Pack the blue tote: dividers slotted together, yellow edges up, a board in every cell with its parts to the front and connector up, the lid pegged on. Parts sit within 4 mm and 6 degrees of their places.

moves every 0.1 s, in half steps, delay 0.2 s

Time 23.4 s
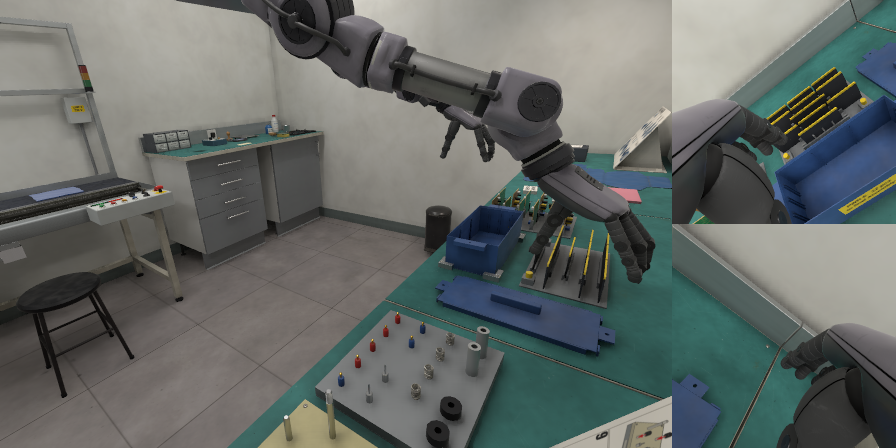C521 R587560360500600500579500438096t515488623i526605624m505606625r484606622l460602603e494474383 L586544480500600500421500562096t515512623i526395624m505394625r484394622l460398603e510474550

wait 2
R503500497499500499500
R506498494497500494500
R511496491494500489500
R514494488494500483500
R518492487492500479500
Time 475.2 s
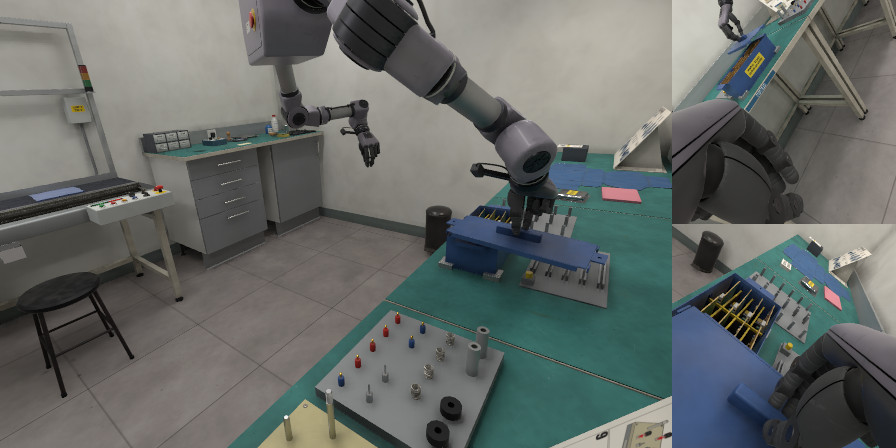C521 R596572420505600507565492575009t516533624i521557625m505556625r488543556l472541551e515479381 L531573617508599493471509595008t515465624i521442625m505442625r489460566l473462559e458515601

R511498541499518499500
R508498541500522500500
R505498541500524500500
R507498539500526500500t501516495i499489496m500495498
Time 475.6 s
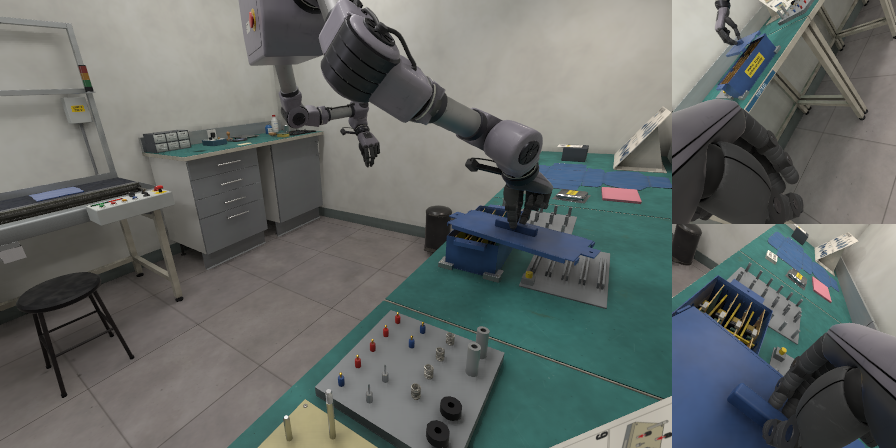C521 R598572428506600506574492567009t516533624i521557625m505556625r488543556l472541551e510489386 L531573617508599493471509595008t515465624i521442625m505442625r489460566l473462559e458515601

R507498539500528500500
R505498538500528500500
R504498540499530499500
R502498538499530499500
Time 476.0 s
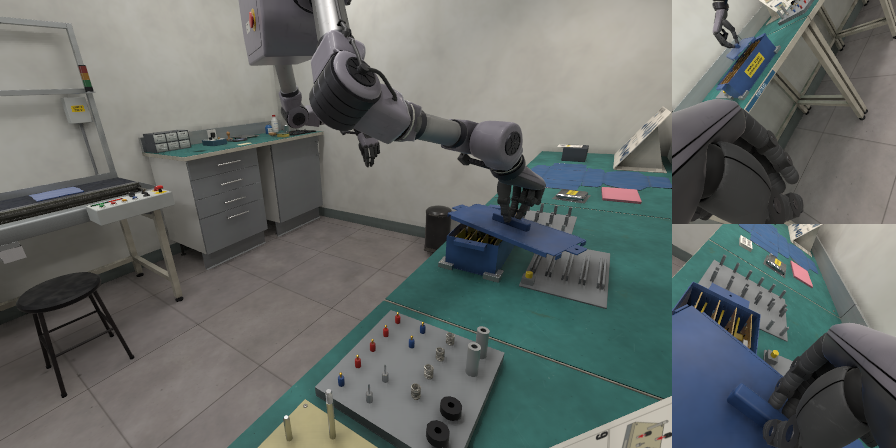C521 R599572436506600505585492552009t515533624i521557625m505557625r488543556l472541551e504500394 L531573617508599493471509595008t515465624i521442625m505442625r489460566l473462559e458515601

R501498537500532500500
R499498533500532500500
R501500531500532500500
R499500530500532500500
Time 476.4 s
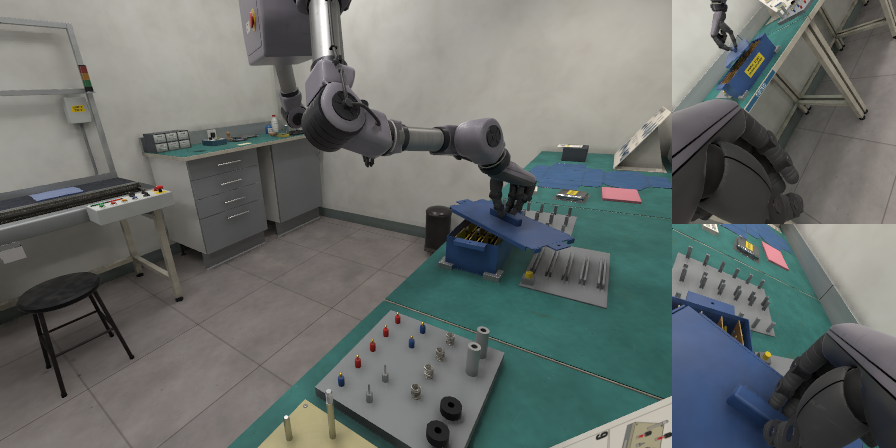C521 R600572443507600504594492532009t515533624i521556625m505557625r488543556l472541551e498510406 L531573617508599493471509595008t515465624i521442625m505442625r489460566l473462559e458515601

R499500527500532500500
R495500523500534500500
R495500523499534501500
R495502520499534501500
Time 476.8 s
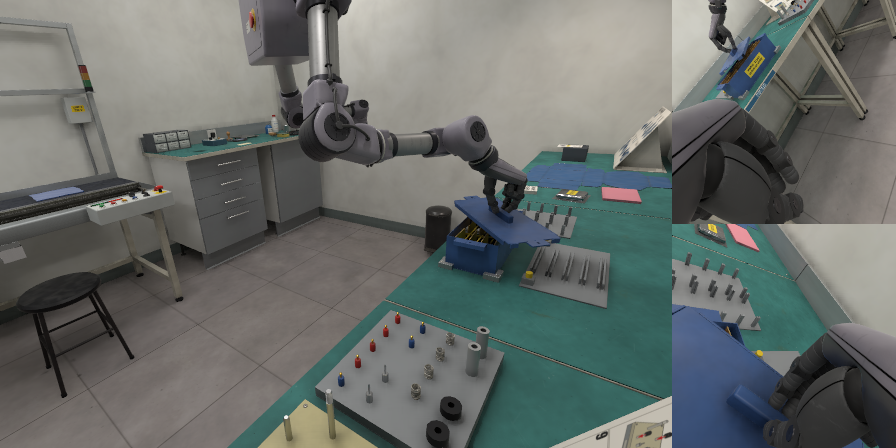C521 R600572449507600502599492509009t515533624i521556625m505557625r488543556l472541551e495518419 L531573617508599493471509595008t515465624i521442625m505442625r489460566l473462559e458515601

R496502518500534500500
R496500516500536500500
R495500514500536500500
R495500514499536501500
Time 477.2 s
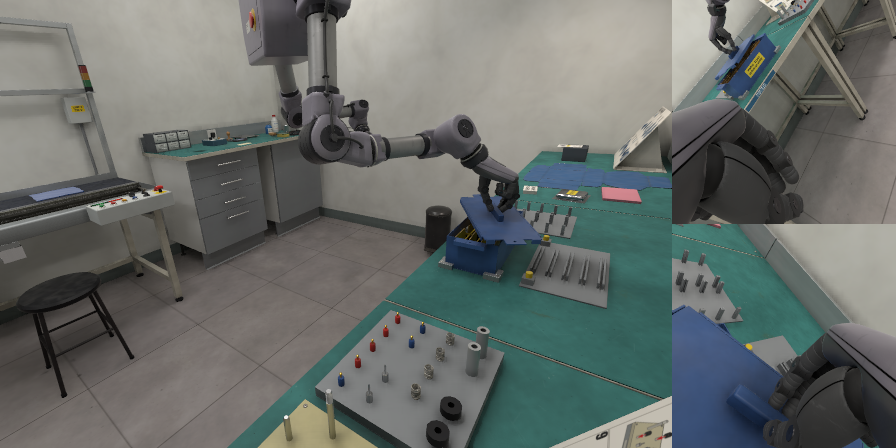C521 R598572453507600500599493485009t515533624i521556625m505557625r488543556l472541551e492522432 L531573617508599493471509595008t515465624i521442625m505442625r489460566l473462559e458515601

R495502514499536501500
R496500516500536500500
R495502514500534500500
R496504510499528501500
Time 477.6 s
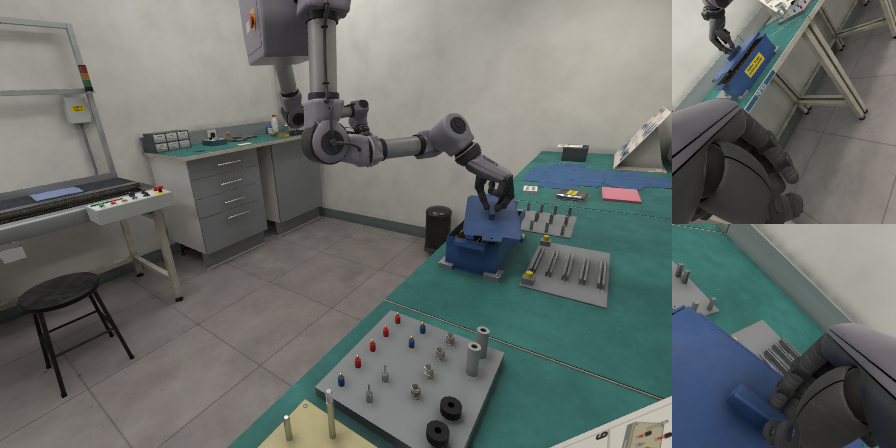C521 R597572456507600498591493460009t515533624i521556625m505557625r488543556l472541551e492525444 L531573617508599493471509595008t515465624i521442625m505442625r489460566l473462559e458515601

R499508507499520501500
R500512503500512500500
R501514501
R500512500
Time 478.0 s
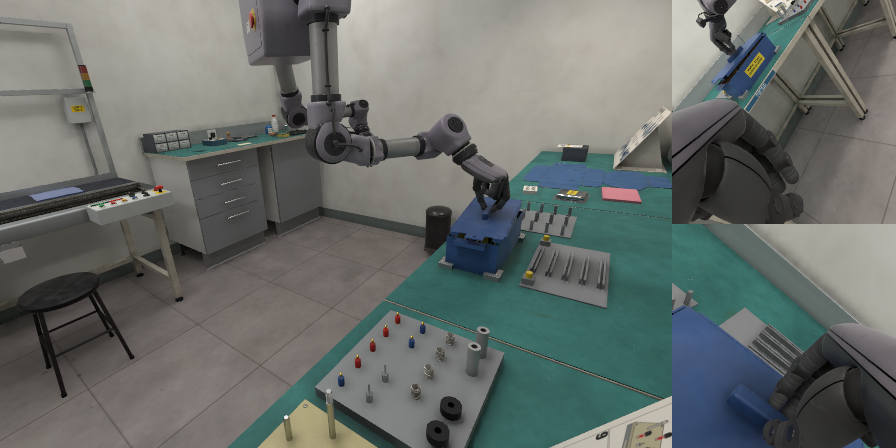C521 R597573458506600497583494444009t515533624i521556625m505557625r488543556l472541551e494526452 L531573617508599493471509595008t515465624i521442625m505442625r489460566l473462559e458515601

hold
R500502500
hold
hold
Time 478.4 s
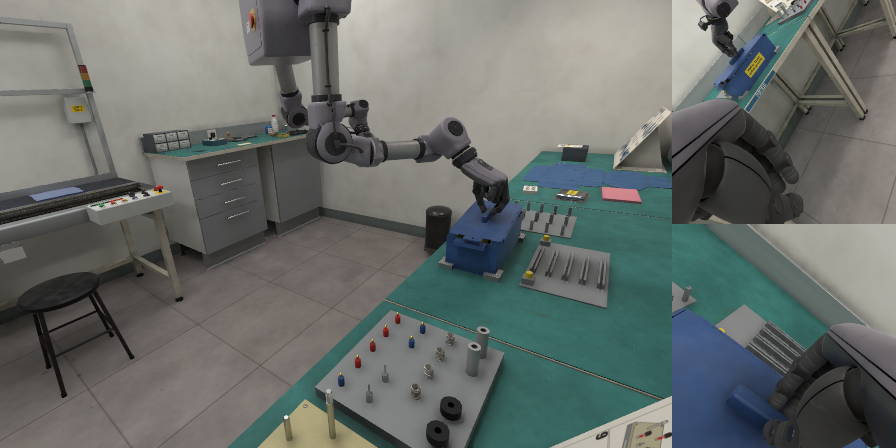C521 R597575458506600497582494443009t515533624i521556625m505557625r488543556l472541551e494526453 L531573617508599493471509595008t515465624i521442625m505442625r489460566l473462559e458515601

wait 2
R501498499
R500498497499502501500
hold
R500498500500502500500
R500498500500502500500
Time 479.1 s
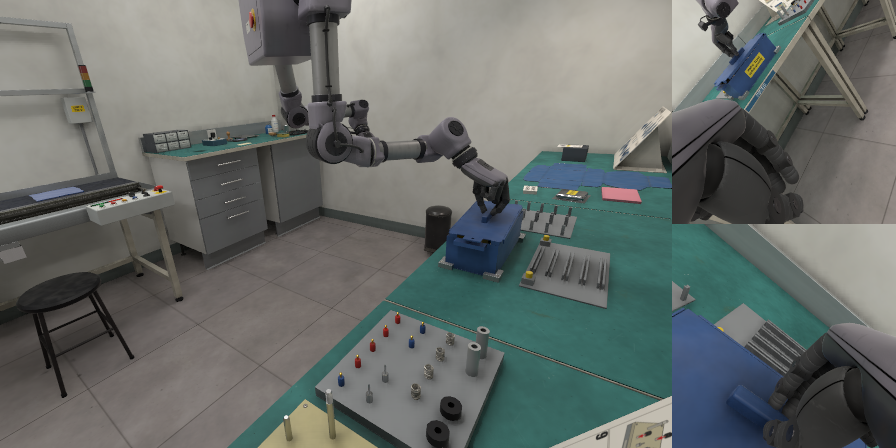C521 R597575457505600497582494442009t515533624i521556625m505557625r488543556l472541551e494526453 L531573617508599493471509595008t515465624i521442625m505442625r489460566l473462559e458515601

hold
R501500499499504501500
hold
R501498499
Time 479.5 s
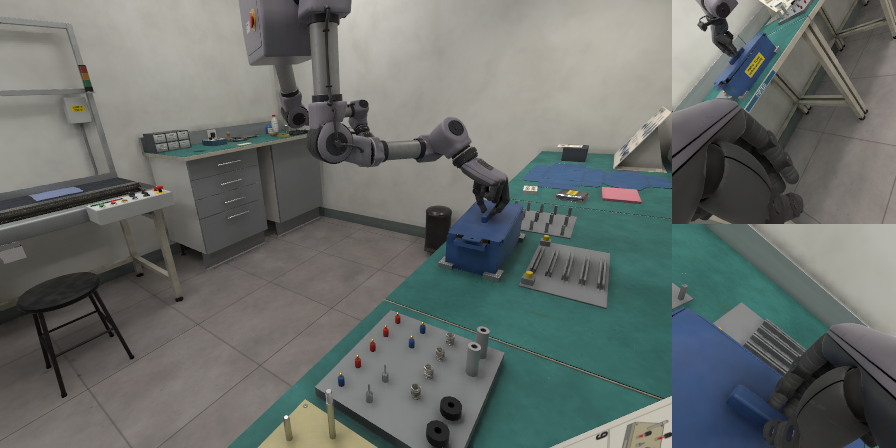C521 R597575457505600496581494442009t515533624i521556625m505557625r488543556l472541551e495526453 L531573617508599493471509595008t515465624i521442625m505442625r489460566l473462559e458515601

R499498499499502499500
hold
hold
hold
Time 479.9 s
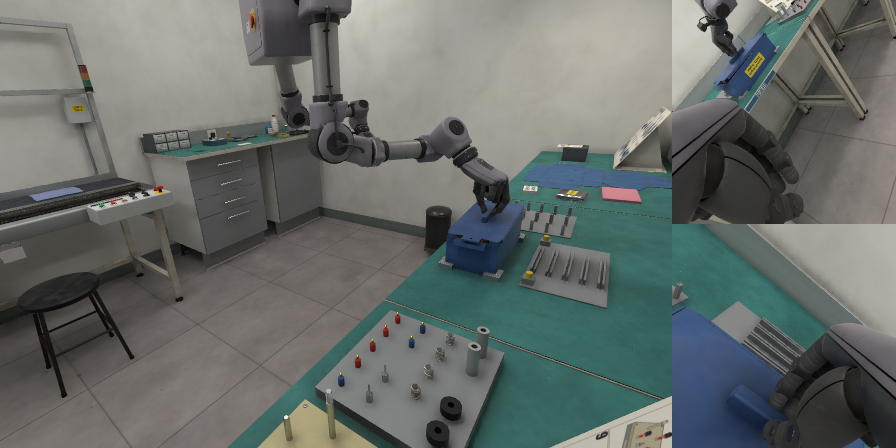C521 R597575457505600495580493440009t515533624i521556625m505557625r488543556l472541551e495526454 L531573617508599493471509595008t515465624i521442625m505442625r489460566l473462559e458515601

hold
R501498501
R501500501
hold
Ri499488495m500496498
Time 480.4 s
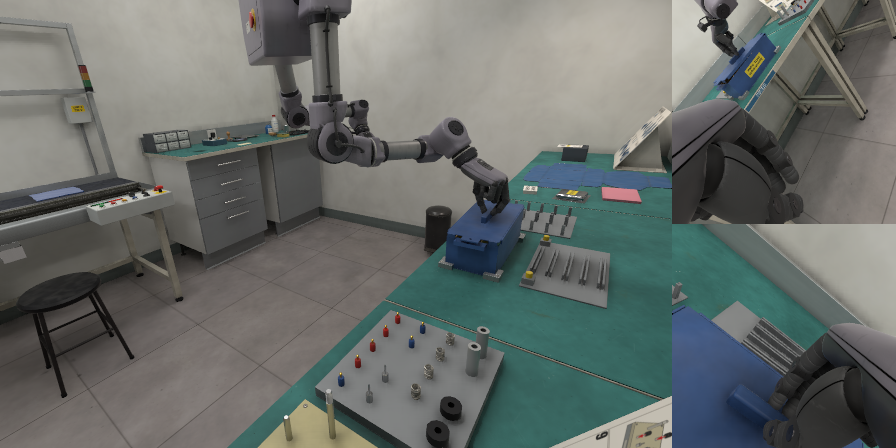C521 R597575457505600495580493440009t515533624i521556625m505557625r488543556l472541551e495526454 L531573617508599493471509595008t515465624i521442625m505442625r489460566l473462559e458515601

R500500500
R500502500
hold
hold
hold
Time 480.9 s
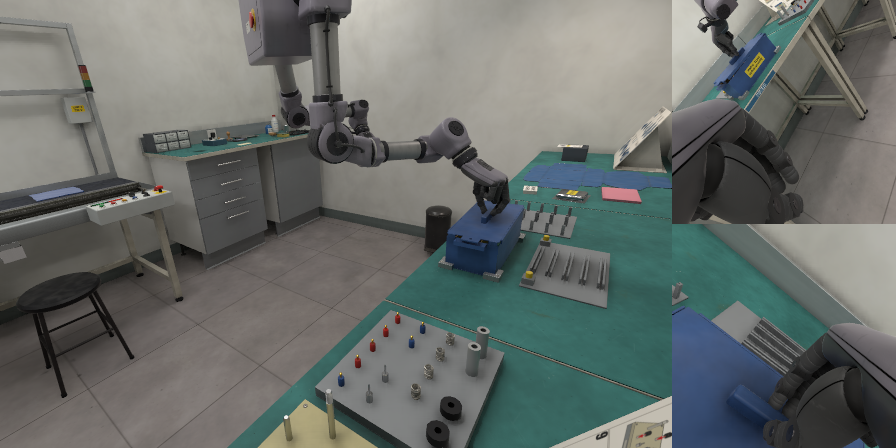C521 R597576457505600495580493440009t515533624i521556625m505557625r488543556l472541551e495526454 L531573617508599493471509595008t515465624i521442625m505442625r489460566l473462559e458515601

hold
R500500500
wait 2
R501502501500502500500
hold
R501502501
R500502500499500501500
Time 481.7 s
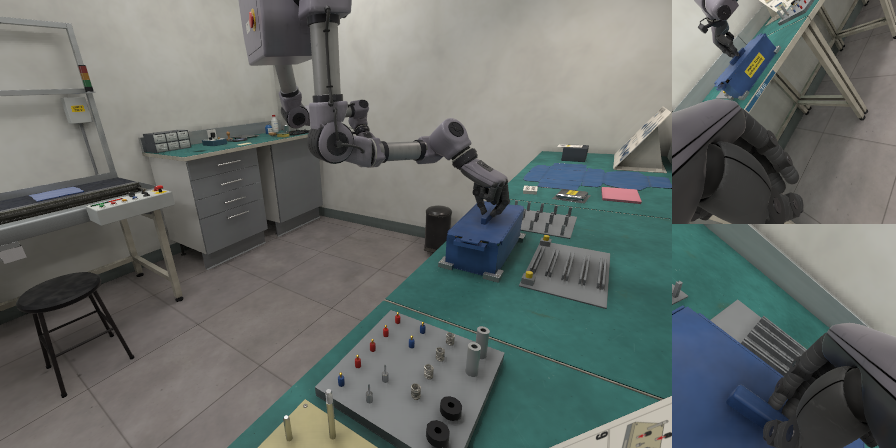C521 R597576457505600495579493439009t515533624i521556625m505557625r488543556l472541551e495526454 L531573617508599493471509595008t515465624i521442625m505442625r489460566l473462559e458515601

R500504500
hold
R500502500499500501500
R501502501
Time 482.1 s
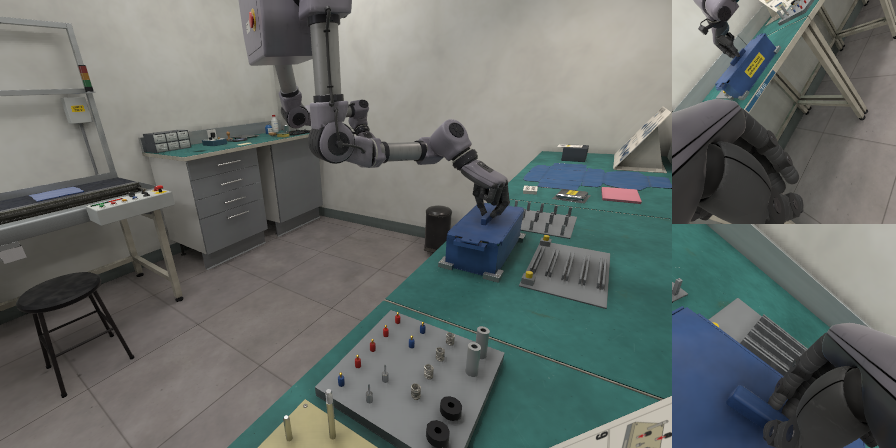C521 R597577457504600495579493439009t515533624i521556625m505557625r488543556l472541551e496526455 L531573617508599493471509595008t515465624i521442625m505442625r489460566l473462559e458515601

R501504501
hold
hold
hold
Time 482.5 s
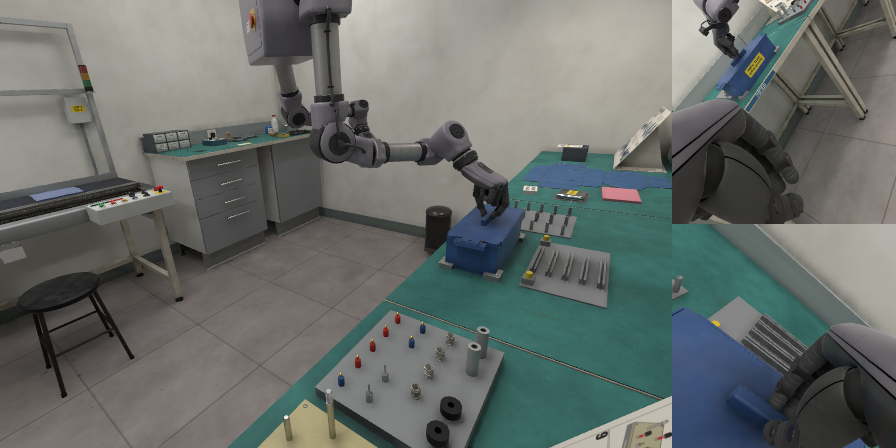C521 R597578458504600494579493439009t515533624i521556625m505557625r488543556l472541551e496526455 L531573617508599493471509595008t515465624i521442625m505442625r489460566l473462559e458515601

hold
R500500500
R500502500
hold
R501502499
R501504499
R500504500
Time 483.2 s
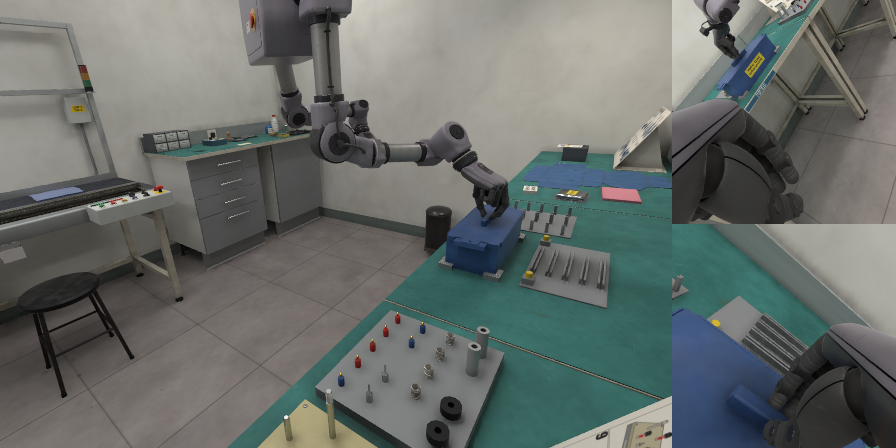C521 R597578457504600494579493439009t515533624i521556625m505557625r488543556l472541551e496526455 L531573617508599493471509595008t515465624i521442625m505442625r489460566l473462559e458515601

hold
hold
R497506500
hold
hold
hold
R499504499
hold
R500502500
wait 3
Rt501509498i500494498m500498500
Rt501500500i500499500m500499500
Rt500499500i500501500m500501500
hold
Rt500500499i500501500m500502500
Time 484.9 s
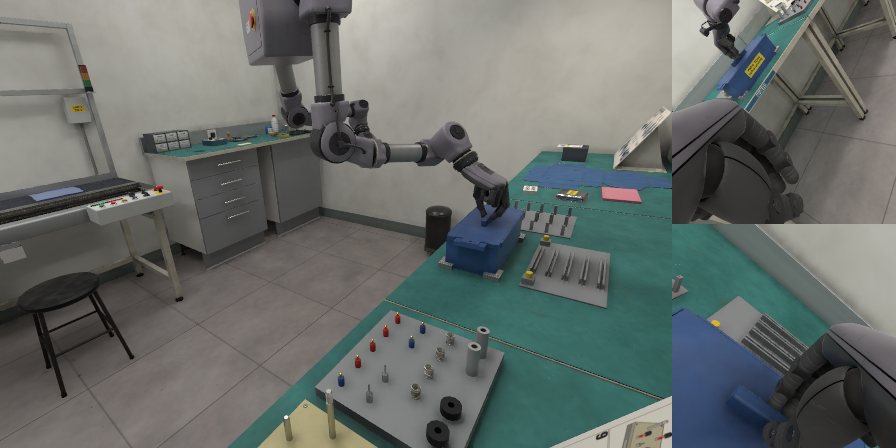C521 R597578457504600494579493439011t515531624i521557625m505557626r488543556l472541551e496526455 L531573617508599493471509595008t515465624i521442625m505442625r489460566l473462559e458515601

Rm500501500
Rt500498500i500503500m500503500
Rt500496500i500505499m500504499
hold
Rt500498500i500504500m500504500r500499504l500499503
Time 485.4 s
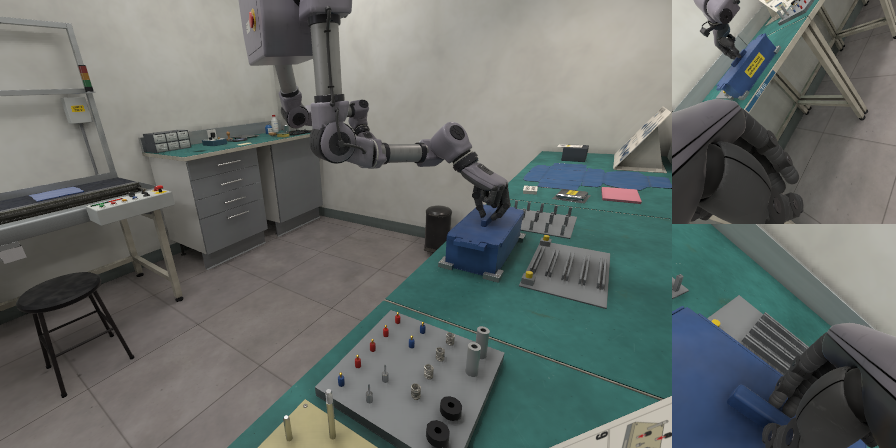C521 R597579457504600494579493439014t515530624i521558625m505559625r488543556l472541551e496526455 L531573617508599493471509595008t515465624i521442625m505442625r489460566l473462559e458515601

Rt500499501i500504501m500504501r500498506l501498505
Rt500497501i501506501m500506501r500497507l501497505
Rt500498500r500499505l500498505
Rm500503500r500499504l500499504
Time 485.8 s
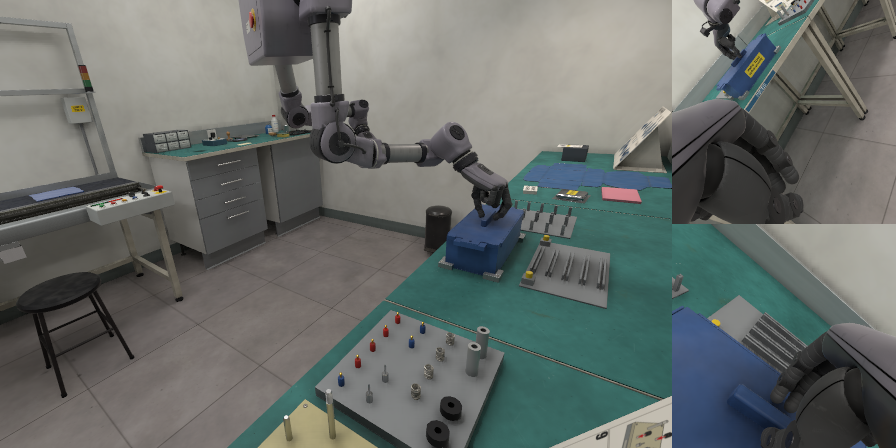C521 R597579457504600494579493439022t515527624i522564625m505564625r488542559l472539553e496526455 L531573617508599493471509595008t515465624i521442625m505442625r489460566l473462559e458515601

hold
hold
hold
hold
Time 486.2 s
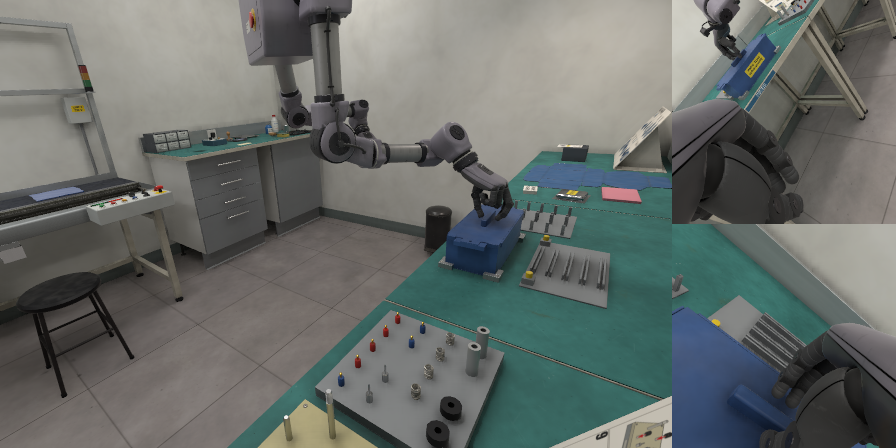C521 R597579457504600494579493439029t515525624i522569626m505569625r489540566l473537559e496526455 L531573617508599493471509595008t515465624i521442625m505442625r489460566l473462559e458515601

R499494501
R499488501t500499500i500501500m500501500
R500482500
R501476496
R503476486500498500500
R502478474500494500500
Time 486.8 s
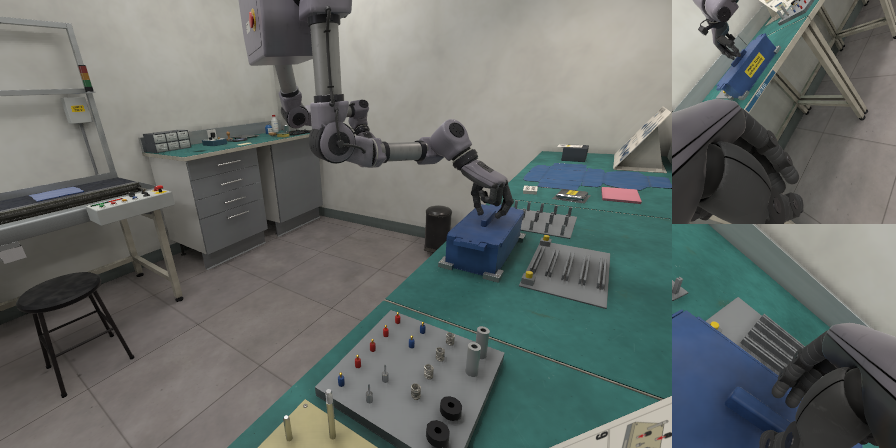C521 R597576457504600494579493439030t515524624i522569626m505569626r489540566l473537559e496526455 L531573617508599493471509595008t515465624i521442625m505442625r489460566l473462559e458515601

R505488452500488500500
R508494431501482499500
R510498418501480499500
R509498415501480499500
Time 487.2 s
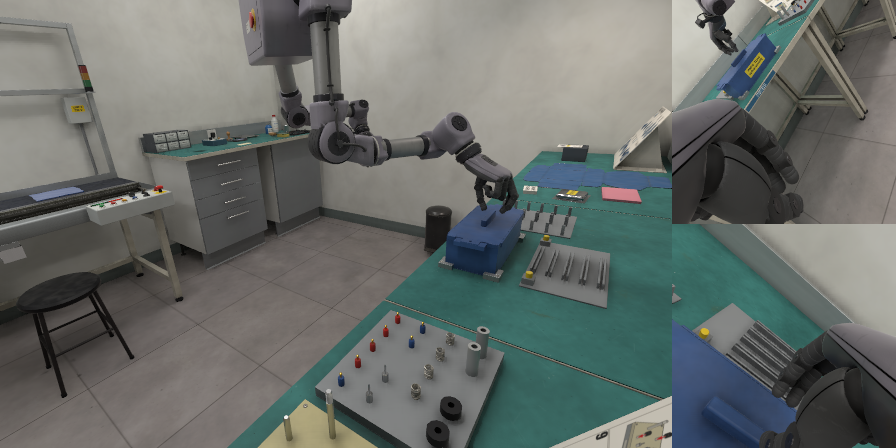C521 R597572452504600494582493443031t515524624i523570626m505570626r489540566l473537559e496526448 L531573618508599493471509595008t515465624i521442625m505442625r489460566l473462559e458515601

R508498419501480499500
R507500421501480499500
R505510428501482499500
R507522435501482499500
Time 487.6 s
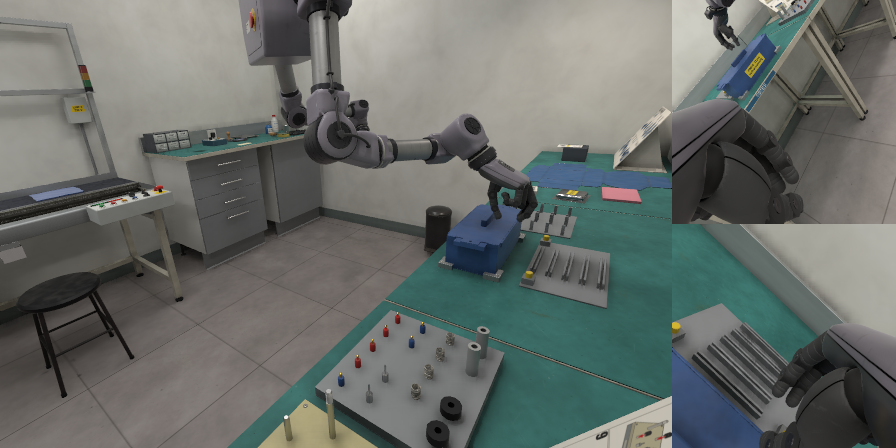C521 R599572435506600496589493455031t515524624i523570626m505570626r489540566l473537559e496520425 L531573617508599493471509595008t515465624i521442625m505442625r489460566l473462559e458515601

R509538447501484499500
R508548457500484500500
R506554464500486500500
R506554467500486500500
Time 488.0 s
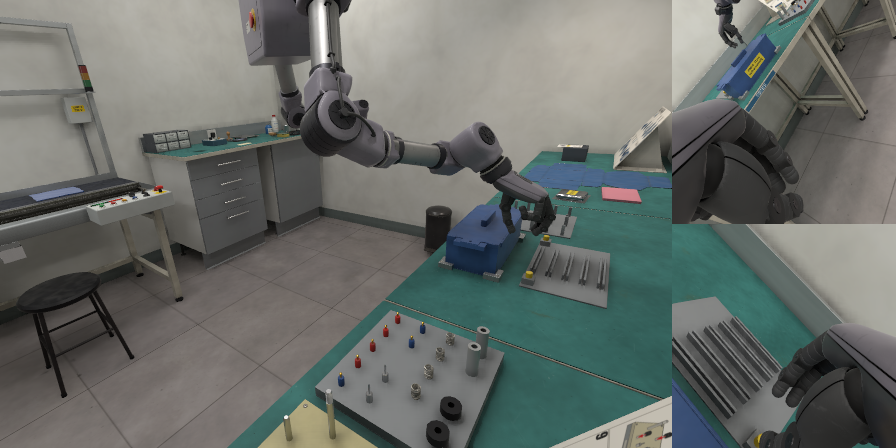C521 R601576422507600497594493467031t515524624i523570626m505570626r489540566l473537559e497513410 L531573617508599493471509595008t515465624i521442625m505442625r489460566l473462559e458515601

R505544480
R503534489500496500500
R501530499
R503526500
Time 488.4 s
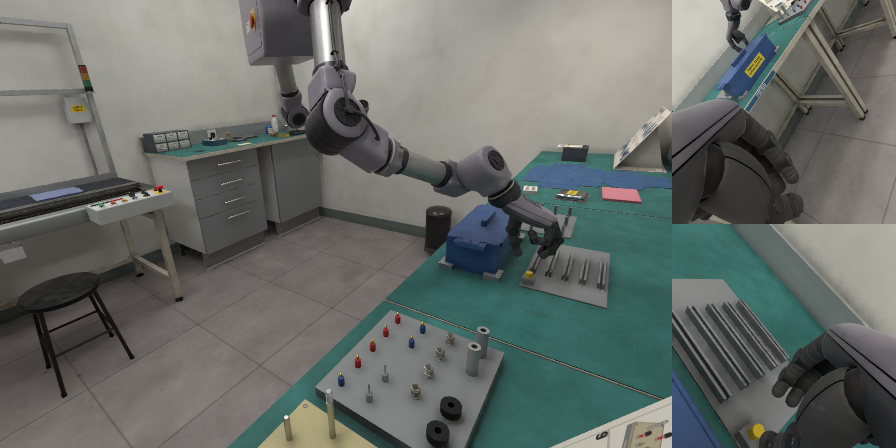C521 R602587416506600498597493475031t515524624i523570626m505570626r489540566l473537559e499513410 L531573617508599493471509595008t515465624i521442625m505442625r489460566l473462559e458515601

R501526501
R500526500
R499526499
R499522501
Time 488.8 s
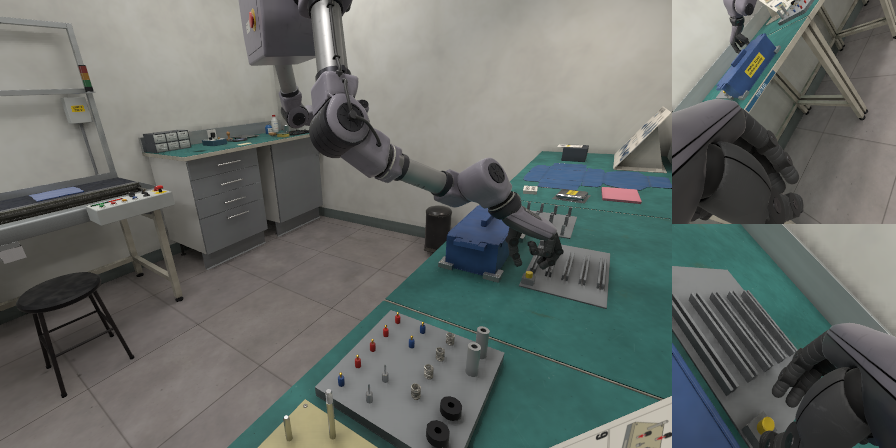C521 R603593415506600498597493476031t515524624i523570626m505570626r489540566l473537559e501515413 L531573617508599493471509595008t515465624i521442625m505442625r489460566l473462559e458515601

R499516501
R500510500
R501506499
hold
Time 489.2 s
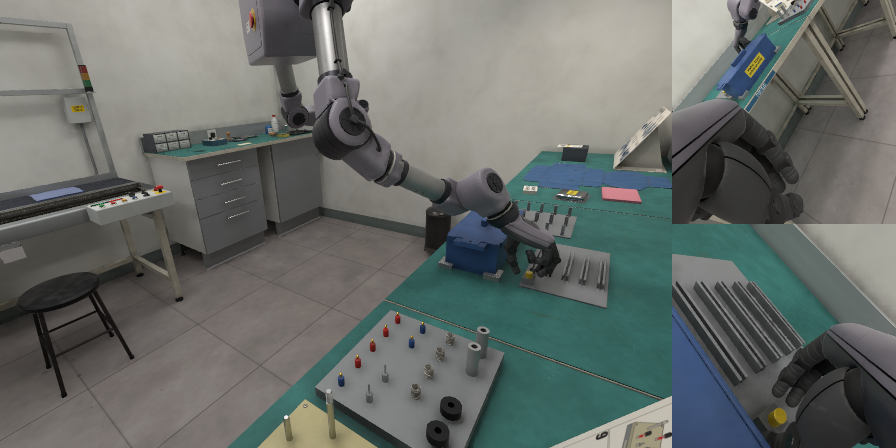C521 R602597416506600498597493476031t515524624i523570626m505570626r489540566l473537559e502516416 L531573617508599493471509595008t515465624i521442625m505442625r489460566l473462559e458515601

hold
hold
Rt500501500i500497500m500498500
Rt500505500i499494500m500494500
hold
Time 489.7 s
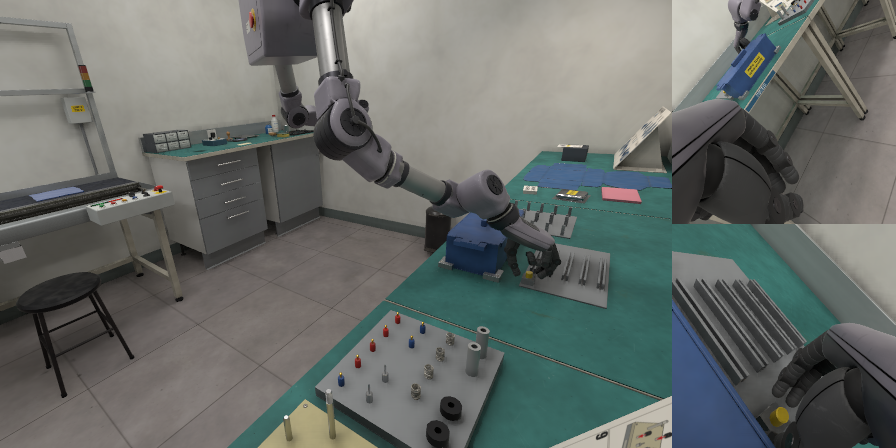C521 R603598415506600498597493476031t515524624i523570626m505570626r489540566l473537559e502517417 L531573617508599493471509595008t515465624i521442625m505442625r489460566l473462559e458515601

Ri499494500m500494500
Rt500504501i499494500m500494500
Ri499494500m500494500
Rt500504500i499493500m500494500
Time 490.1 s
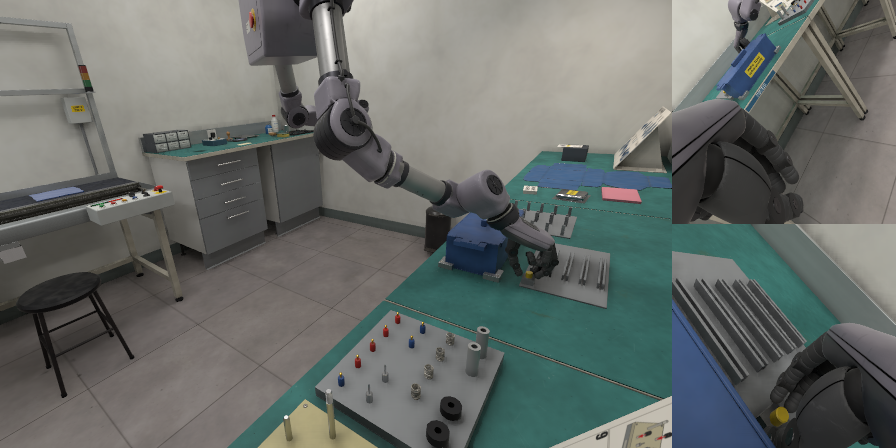C521 R602598415506600498597493476019t515529624i522563626m505563626r489540566l473537559e502517417 L531573617508599493471509595008t515465624i521442625m505442625r489460566l473462559e458515601

Rt500506500i499493500m500494500
Rt500507499i499493499m500497499
Ri500498499m500500499
Rt501508498i500494498m500495498
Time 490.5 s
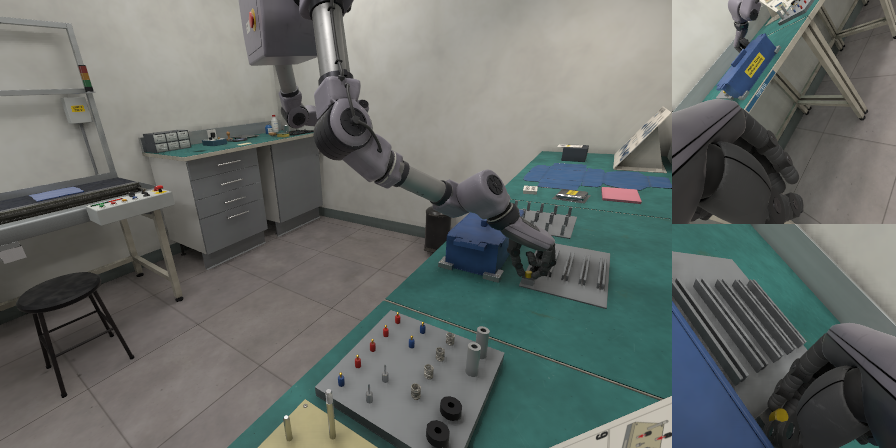C521 R603598415507600498597493476008t515533625i521556626m505557626r489540566l473537559e502517417 L531573617508599493471509595008t515465624i521442625m505442625r489460566l473462559e458515601

Rt502514495i499491497m500491497r500500497l500500498
Rt502514495m500491496
Rt502515495i499490497m500490496r500500497l500500497
Rm500491496r500500497
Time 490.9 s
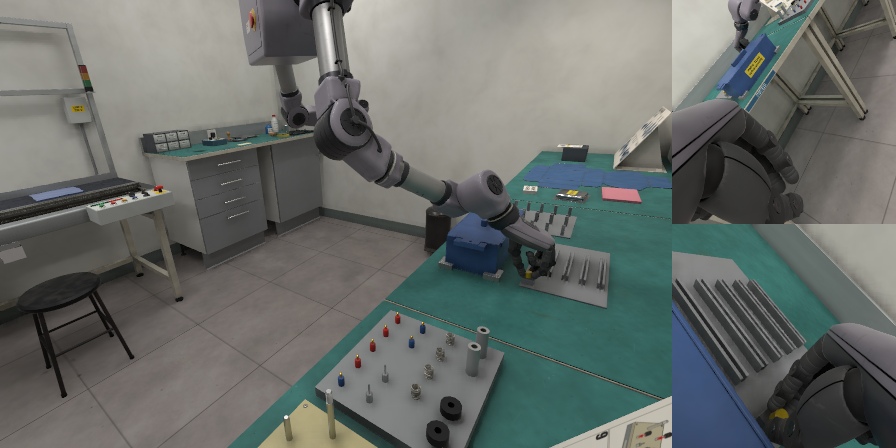C521 R603598415506600498597493476005t515535625i521554626m505556626r489540564l473537558e502517417 L531573617508599493471509595008t515465624i521442625m505442625r489460566l473462559e458515601

Rl500500498
Rr500500497l500500498
hold
Ri499491496r500501497l500501498
R499496501
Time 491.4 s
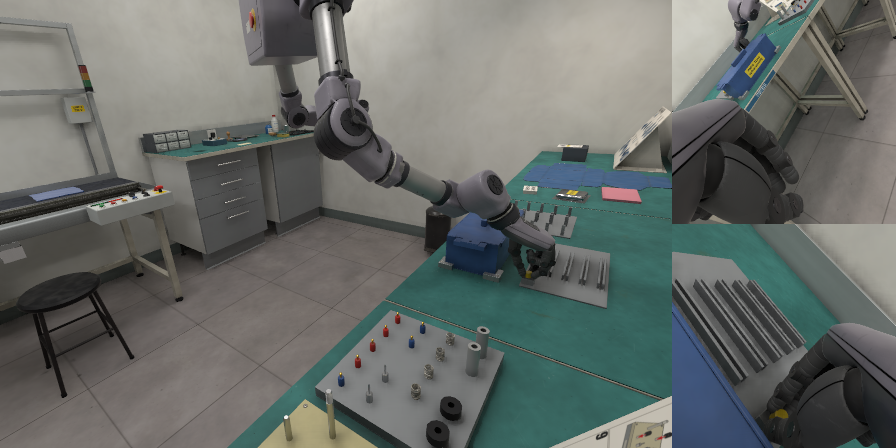C521 R603598415507600498597493476005t515535625i521554626m505556626r489540560l473537555e502517417 L531573617508599493471509595008t515465624i521442625m505442625r489460566l473462559e458515601

R499492501r500501498l500501498
R499488501t502516495r500501498l500501498
R499488501r500501499
R500488500r500501499
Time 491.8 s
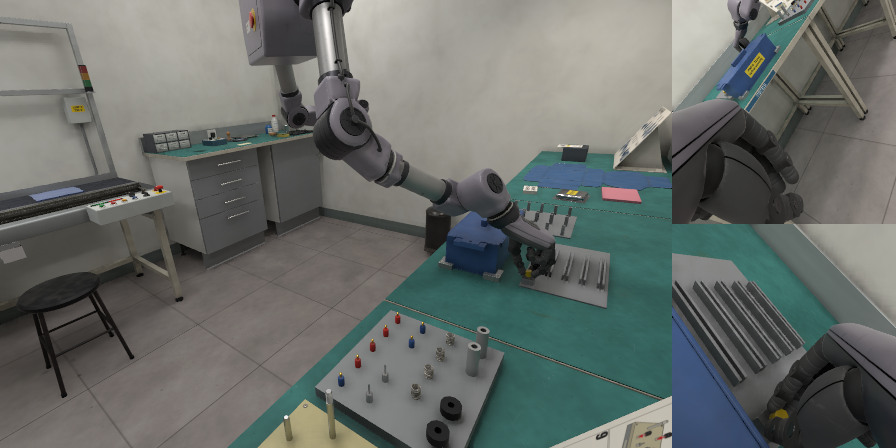C521 R603597415506600498597493476005t515535625i521554626m505556626r488541557l473539553e502516416 L531573617508599493471509595008t515465624i521442625m505442625r489460566l473462559e458515601

R500486500r500502499l500501499
R499480501
R499470501
R500458503
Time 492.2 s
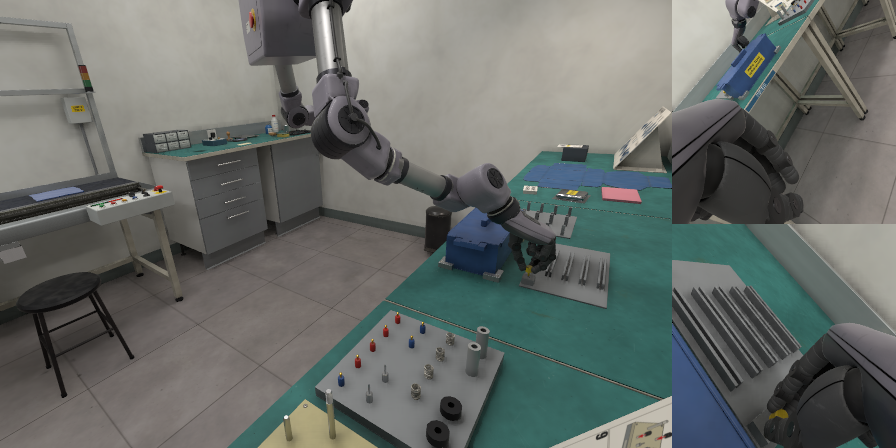C521 R602594415506600498597493476005t515535625i521554626m505555626r488543556l472540551e501515415 L531573617508599493471509595008t515465624i521442625m505442625r489460566l473462559e458515601

R500452503
R496450502
R490452504500502500500
R485456507500504500500
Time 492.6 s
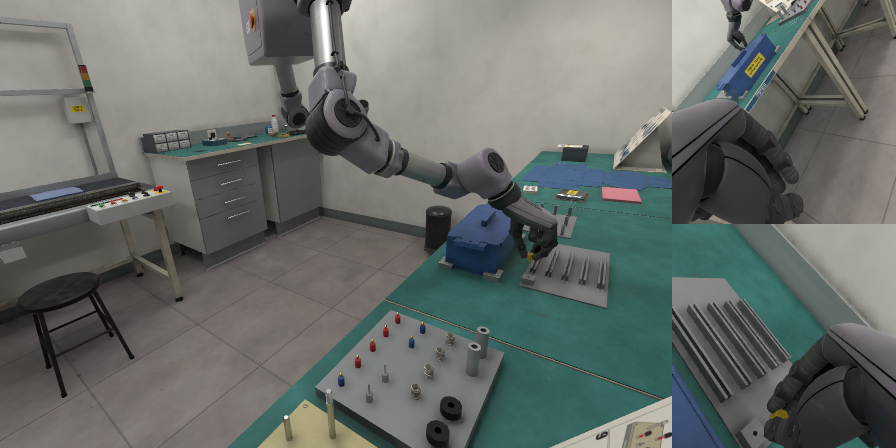C521 R602586416507600498597493476005t515535625i521554626m505555626r488543555l472540551e499513410 L531573617508599493471509595008t515465624i521442625m505442625r489460566l473462559e458515601

R473462513500506500500t501517494i499490497m500491496
R462466516500510500500
R455468518500512500500t501518493i499490496m500490495
R454472519500512500500t502520492i499489495m500489494
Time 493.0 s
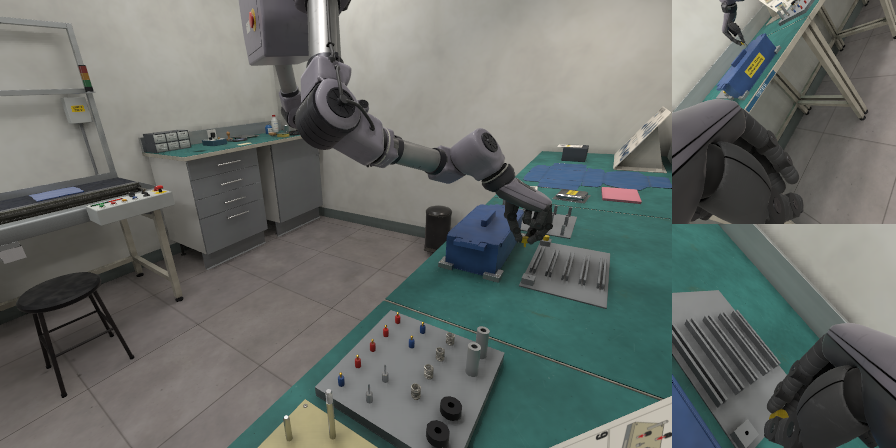C521 R598577418507600498596493472005t515535625i521554626m505555626r488543555l472540551e496509404 L531573617508599493471509595008t515465624i521442625m505442625r489460566l473462559e458515601

R455480521501512501500t503521492
R455490521501512501500
R457498522500510500500
R458502524500510500500
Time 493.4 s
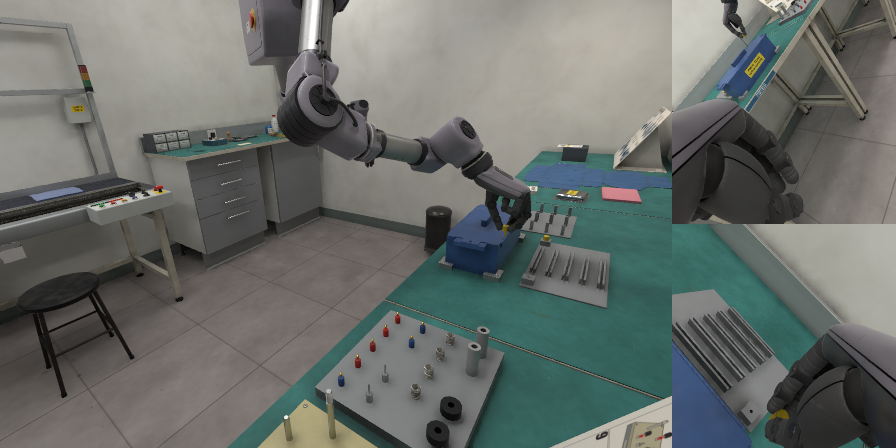C521 R589571422507600498593493464004t514535624i521553626m505555626r488543555l472540551e488507403 L531573617508599493471509595008t515465624i521442625m505442625r489460566l473462559e458515601

R457504525500510500500
R457506525500510500500
R459508522500508500500
R466508518500508500500
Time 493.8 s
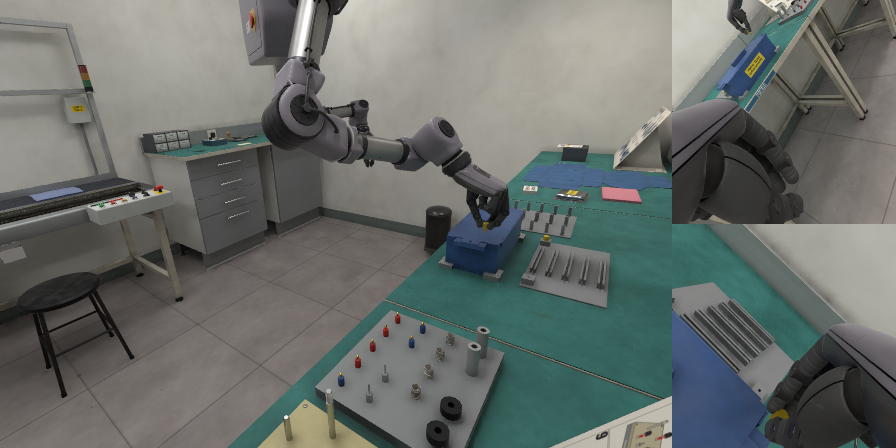C521 R580572427507600497590493457004t515535624i521553626m505555626r488543555l472540551e480509408 L531573617508599493471509595008t515465624i521442625m505442625r489460566l473462559e458515601

R479512510
R490514504
R500512500
hold
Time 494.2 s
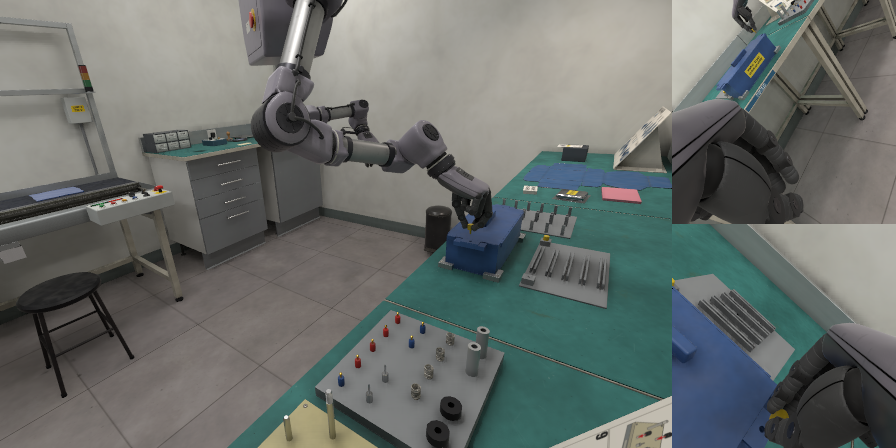C521 R574574430507600496588492453004t515535624i521553626m505555626r488543555l472540551e473511415 L531573617508599493471509595008t515465624i521442625m505442625r489460566l473462559e458515601

R500502500
hold
hold
R501502499500500503500
hold
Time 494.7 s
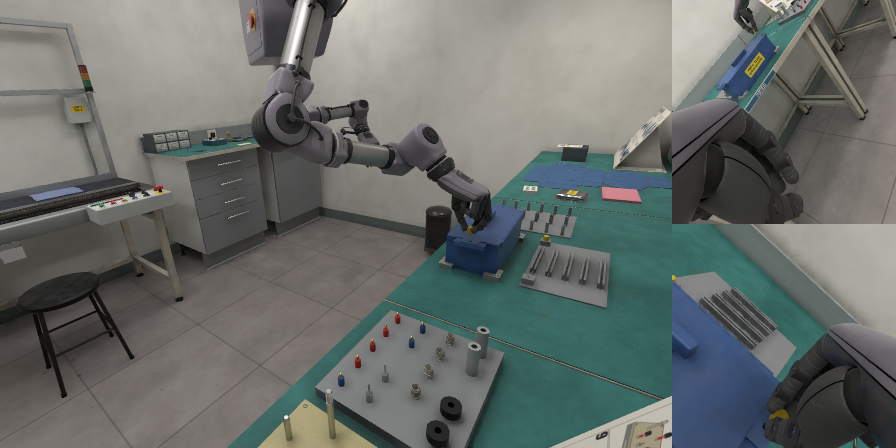C521 R574575430507600497588493453004t515535624i521553626m505555626r488543555l472540551e473512416 L531573617508599493471509595008t515465624i521442625m505442625r489460566l473462559e458515601

R501504499
R501506499500500503500
R503506497
R504506498502500504500
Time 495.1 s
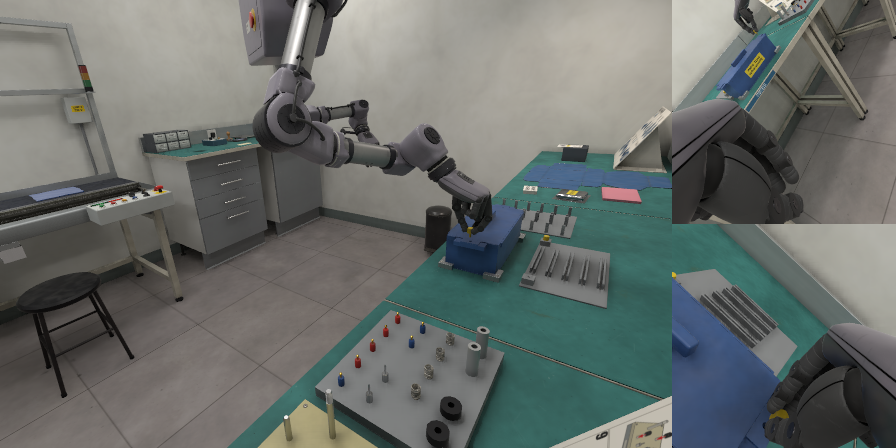C521 R574576430505600497588494453004t515535624i521553626m505555626r488543555l472540551e474512416 L531573617508599493471509595008t515465624i521442625m505442625r489460566l473462559e458515601

R501506499
R501506499500500503500
R501504499
R501504499500500503500
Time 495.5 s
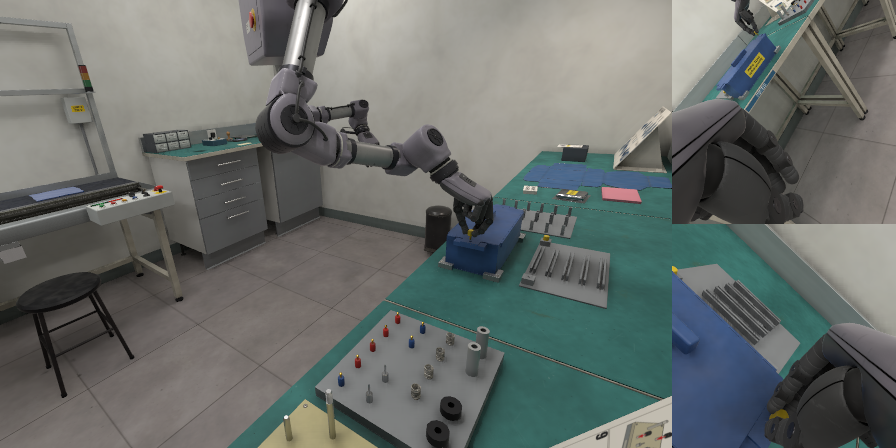C521 R574577429503600497588496453004t515535624i521553626m505555626r488543555l472540551e475512416 L531573617508599493471509595008t515465624i521442625m505442625r489460566l473462559e458515601

hold
hold
hold
hold
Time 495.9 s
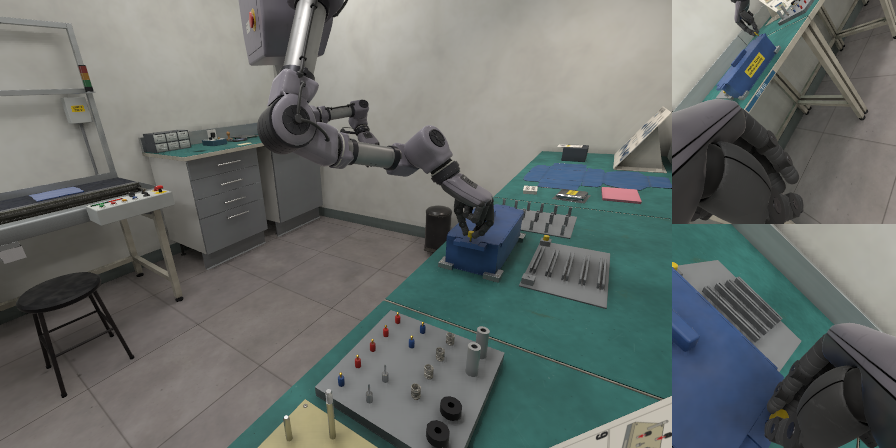C521 R574578429501600497588498453004t515535624i521553626m505555626r488543555l472540551e476512416 L531573617508599493471509595008t515465624i521442625m505442625r489460566l473462559e458515601

hold
R499502501
R499504501
R499504501
R500504500
R500504500
R500506500
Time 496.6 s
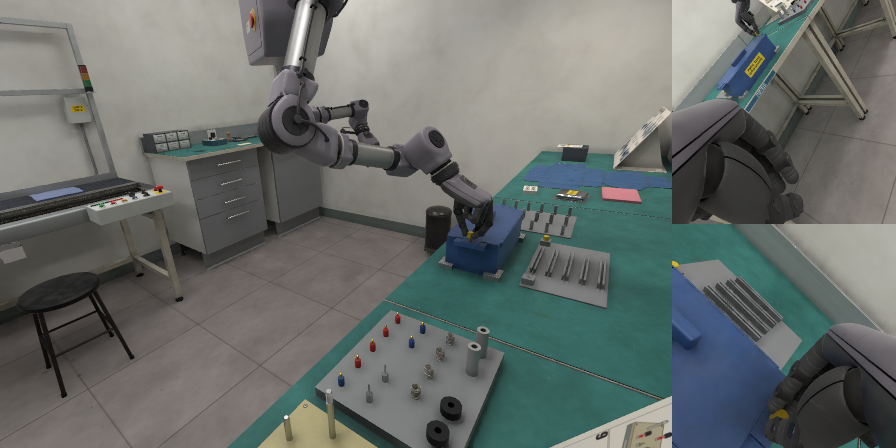C521 R574578429501600497588498453004t515535624i521553626m505555626r488543555l472540551e476513416 L531573617508599493471509595008t515465624i521442625m505442625r489460566l473462559e458515601

R499506499
R499508499
R499508499
R499510501
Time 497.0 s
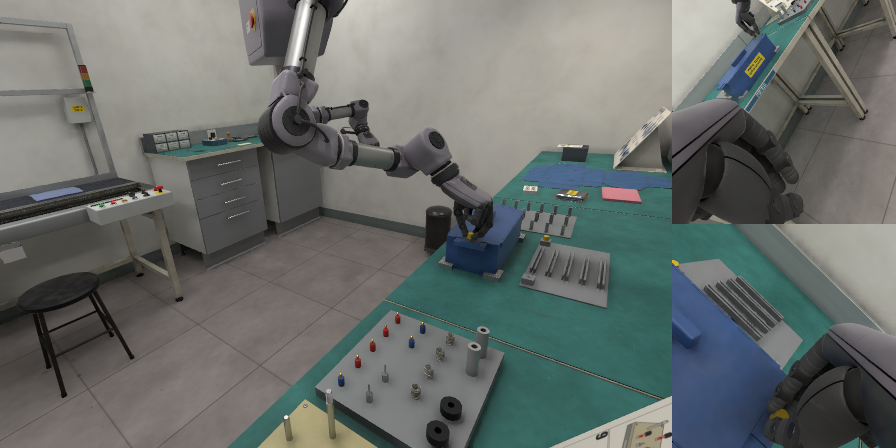C521 R574579429501600497588498453004t515535624i521553625m505555625r488543555l472540551e476513416 L531573617508599493471509595008t515465624i521442625m505442625r489460566l473462559e458515601

R499508501
R499508501
R499508499
R499510499
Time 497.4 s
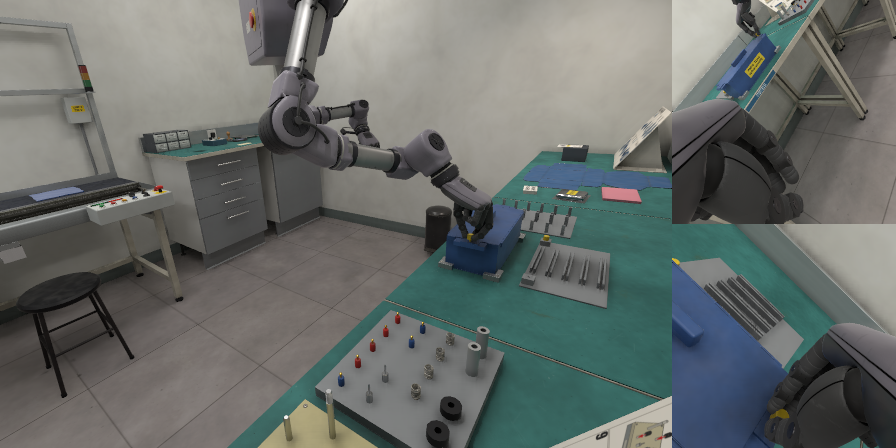C521 R574580429501600497588497453004t515535624i521553625m505555625r488543555l472540551e476513417 L531573617508599493471509595008t515465624i521442625m505442625r489460566l473462559e458515601

hold
hold
hold
Rt501511497i500495499m500495498
